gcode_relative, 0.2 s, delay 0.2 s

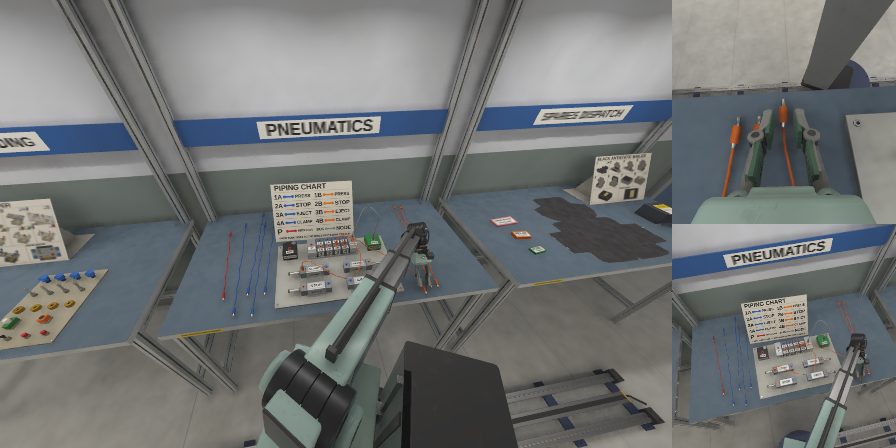R -237 -568 30, -28 66 -69, 92 39 0, 24. Base. Camera -23 88 852, 20 -74 -65, -96 -27 0

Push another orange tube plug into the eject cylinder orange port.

G91 G1 X-0.4 Y0.2 Z-0.5
